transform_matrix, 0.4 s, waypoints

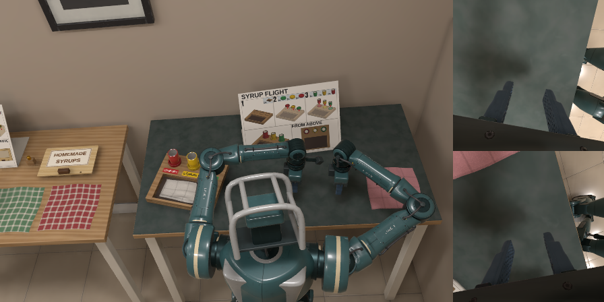R 417 -233 117, 0 0 -100, -100 2 0, 44. L 416 -71 113, 0 0 -100, -100 2 0, 44. Base. Camera -632 -104 1547, 63 17 -76, 15 -98 -10
right matrix: -0.015 -1.000 -0.001 0.417 -1.000 0.015 0.001 -0.233 -0.001 0.001 -1.000 0.117; gripper: 0.044
left matrix: -0.017 -1.000 -0.003 0.416 -1.000 0.017 0.001 -0.071 -0.001 0.003 -1.000 0.113; gripper: 0.044
base: 0.000 0.000 0.000

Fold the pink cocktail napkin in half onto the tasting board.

right matrix: -0.015 -1.000 -0.001 0.418 -1.000 0.015 0.000 -0.232 0.000 0.001 -1.000 0.116
left matrix: -0.017 -1.000 -0.003 0.416 -1.000 0.017 0.001 -0.070 -0.001 0.003 -1.000 0.113
base: 0.008 -0.062 0.017
